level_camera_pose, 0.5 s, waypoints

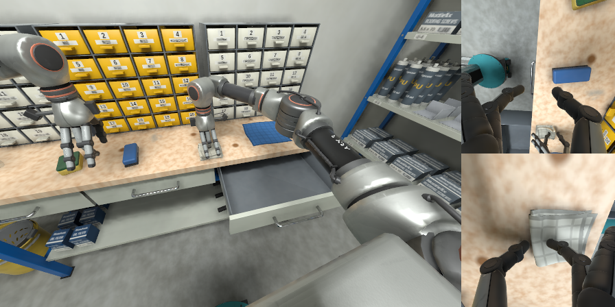R -106 427 556, 0 100 0, 35 0 -94, 27, tips 0 -24 145, 23 103 129, 0 21 146, -23 100 132. L -407 295 373, 0 100 0, -24 0 97, 46, tips 0 33 145, 23 -102 129, 0 -31 147, -23 -103 129. Base. Camera 1309, 0 66 75, 100 0 0
R473607389500600500535500406027t500500500i500500500m500500500r500500500 L398574343500600500476500597046t500500500i500500500m500500500r500500500 B500500500

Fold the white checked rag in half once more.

R473608389500600500535500406029i500500501m500501500r500504496 Lr500501500
